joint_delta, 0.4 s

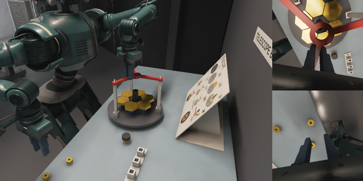R joints 91 122 -101 138 -98 84 -64, 194 -438 909, 0 -1 -100, -99 17 0, 30. L joints 108 8 -95 104 -73 84 -26, 345 -45 1018, 0 1 -100, 87 -50 0, 11. Torso joints 384. Base. Camera 622 -753 1382, -28 82 -50, 94 33 1

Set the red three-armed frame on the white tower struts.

L497499498500497498501517 B500500500
